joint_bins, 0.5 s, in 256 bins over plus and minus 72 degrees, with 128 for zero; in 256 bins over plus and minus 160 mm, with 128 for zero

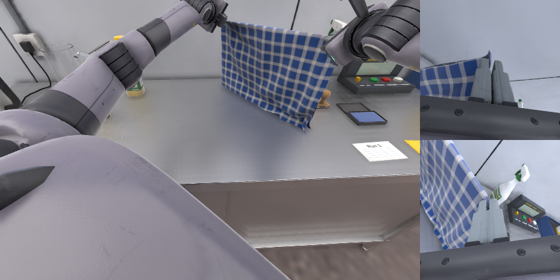R joints 104 -9 -95 51 -130 35 9, 666 154 298, 83 49 -28, 51 -45 73, 3. L joints 89 47 -66 47 -137 35 91, 735 552 293, 91 32 -25, 37 -38 85, 6. Torso joints 384. Head 42 43. Camera 120 56 414, 54 49 -68, 67 -74 0

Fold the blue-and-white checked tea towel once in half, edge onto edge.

127 132 127 155 129 148 140 16 116 154 132 158 154 142 123 0 128 128 128
